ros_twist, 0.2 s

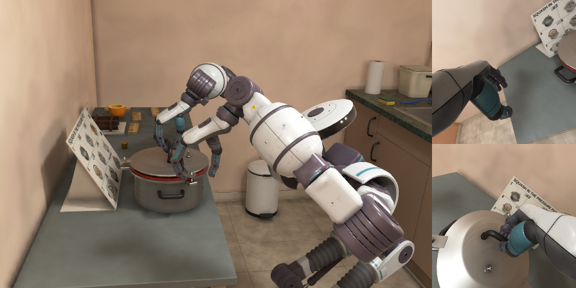R 646 -274 211, 0 0 -100, 96 -26 0, 10, tips 22 43 153, 34 73 154, 10 73 154. L 702 117 278, 0 0 -100, -97 26 0, 55, tips 21 -20 153, 33 -96 154, 9 -96 154. Base. Camera 1144 1121 762, -41 -84 -34, -90 43 4

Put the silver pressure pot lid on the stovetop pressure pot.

right_twist: {linear: {x: 0.002, y: -0.002, z: -0.028}, angular: {x: 0.00, y: 0.00, z: 0.00}}
right_gripper: {position: 0.000}
right_thumb: {thumb_x: 0.000, thumb_y: 0.000, thumb_z: 0.000}
right_index: {index_x: 0.000, index_y: 0.000, index_z: 0.000}
right_middle: {middle_x: 0.000, middle_y: 0.000, middle_z: 0.000}
left_twist: {linear: {x: 0.000, y: 0.000, z: 0.000}, angular: {x: 0.00, y: 0.00, z: 0.00}}
left_gripper: {position: 0.056}
left_thumb: {thumb_x: 0.000, thumb_y: 0.000, thumb_z: 0.000}
left_index: {index_x: 0.000, index_y: 0.000, index_z: 0.000}
left_middle: {middle_x: 0.000, middle_y: 0.000, middle_z: 0.000}
cmd_vel: {linear: {x: 0.000, y: 0.000}, angular: {z: 0.00}}
